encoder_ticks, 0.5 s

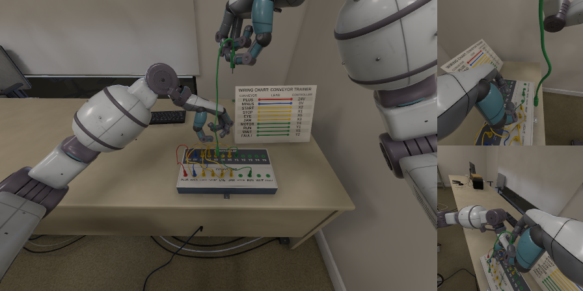R joints 99 33 -32 116 85 -96 38, 612 -32 503, -19 29 -94, 77 64 5, 0, tips 24 44 133, 28 70 135, 9 56 79. L joints 83 36 -46 108 88 -79 6, 637 7 247, -34 -19 -92, -50 87 0, 12, tips 24 -36 133, 26 -81 135, 9 -55 93. Torso joints 415. Base. Head 0 45. Camera 225 0 629, 71 0 -71, 0 -100 0
3174,2423,1687,3369,3020,958,2481,0,24,44,133,28,70,135,9,56,79,2991,2457,1525,3282,3048,1144,2120,12,24,-36,133,26,-81,135,9,-55,93,415,0,0,2048,2047,2561

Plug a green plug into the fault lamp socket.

3174,2423,1687,3368,3021,958,2480,1,27,55,128,29,60,129,9,56,79,2986,2457,1523,3280,3042,1150,2116,12,24,-36,134,26,-80,135,8,-55,93,415,0,0,2048,2048,2561
